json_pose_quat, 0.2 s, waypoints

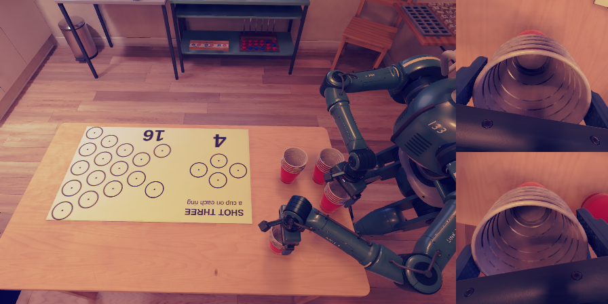R 322 128 121, 0 0 -100, 44 -90 0, 101. L 538 292 119, 0 0 -100, 1 -100 0, 101. Base. Camera 721 574 975, 1 -58 -81, -100 -3 1
{"right": {"position": [0.322, 0.128, 0.121], "rotation": [0.001, -0.975, -0.224, -0.002], "gripper": 0.101}, "left": {"position": [0.538, 0.292, 0.119], "rotation": [0.000, -1.000, -0.005, 0.000], "gripper": 0.101}, "base": [0.000, 0.000, 0.000]}

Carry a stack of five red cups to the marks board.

{"right": {"position": [0.323, 0.128, 0.121], "gripper": 0.098}, "left": {"gripper": 0.098}}
